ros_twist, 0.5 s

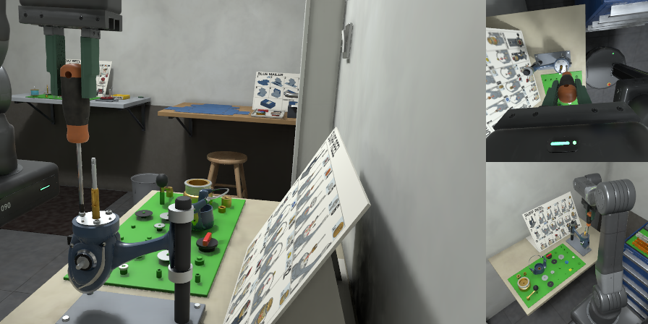R 456 -277 327, -2 -3 -100, -100 1 2, 31. Base. Camera 747 -768 373, -13 96 -25, 99 15 5

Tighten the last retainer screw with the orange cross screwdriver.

twist: {linear: {x: -0.006, y: 0.004, z: 0.000}, angular: {x: -0.01, y: 0.01, z: -2.16}}
gripper: {position: 0.001}
cmd_vel: {linear: {x: 0.000, y: 0.000}, angular: {z: 0.000}}
